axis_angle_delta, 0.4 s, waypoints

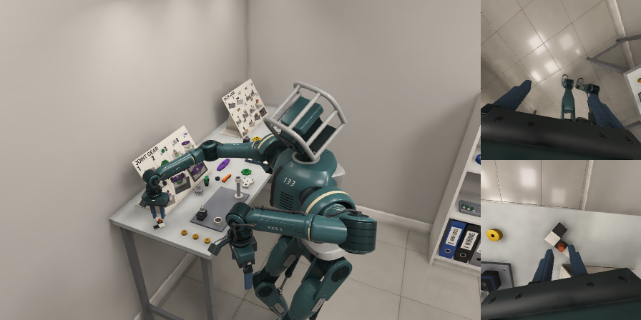R 576 -331 48, 0 0 -100, 89 -45 0, 29. L 376 277 265, 0 0 -100, 0 -100 0, 110. Base. Camera 590 966 1096, -26 -81 -52, -95 32 -3

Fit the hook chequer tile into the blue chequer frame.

right position: -0.1 -0.1 -2.5; rotation: 1.00 -0.05 0.05 0.4
base: 0.0 0.0 0.0
